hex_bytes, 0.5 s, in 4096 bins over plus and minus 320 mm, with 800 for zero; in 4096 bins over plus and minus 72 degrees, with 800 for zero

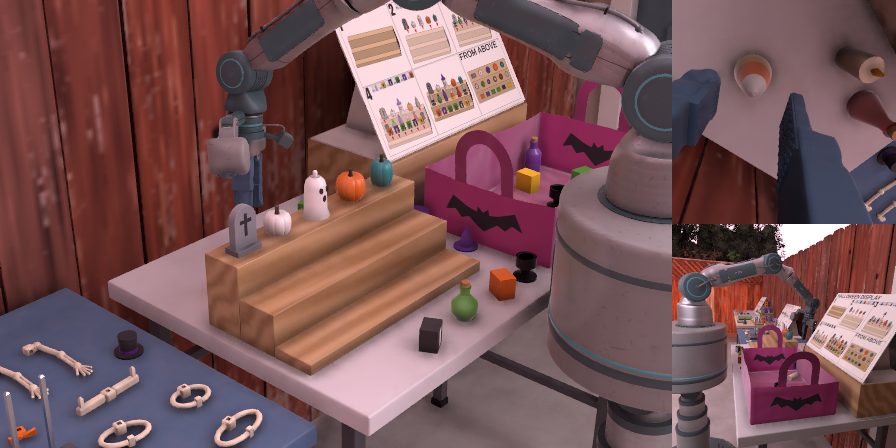R -169 768 1652, -3 98 -17, -20 -17 -96, 48. Base. Camera 861, 0 43 90, 100 1 0

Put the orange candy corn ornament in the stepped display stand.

7F97F786280080080076F800800800
